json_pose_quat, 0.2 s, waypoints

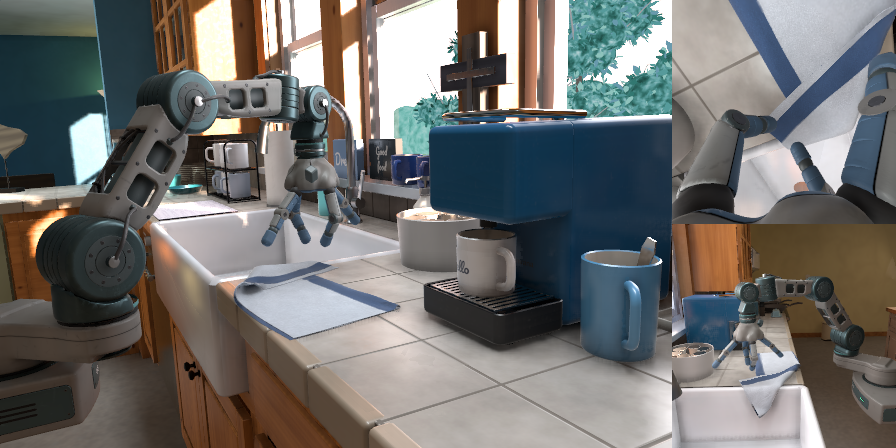R 601 69 71, 0 0 -100, -37 93 0, 34, tips 0 -26 158, 124 0 138, 0 26 157, -124 0 138. Camera 174 -940 285, 42 89 -17, 90 -43 -5
{"arm": {"position": [0.601, 0.069, 0.071], "rotation": [0.000, 0.189, -0.982, 0.000], "gripper": 0.034, "thumb": [0.000, -0.026, 0.158], "index": [0.124, 0.000, 0.138], "middle": [0.000, 0.026, 0.157], "ring": [-0.124, 0.000, 0.138]}}

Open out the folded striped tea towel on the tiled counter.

{"arm": {"position": [0.611, 0.065, 0.051], "rotation": [0.002, 0.233, -0.973, -0.005], "gripper": 0.035, "thumb": [0.000, -0.026, 0.157], "index": [0.123, 0.000, 0.139]}}
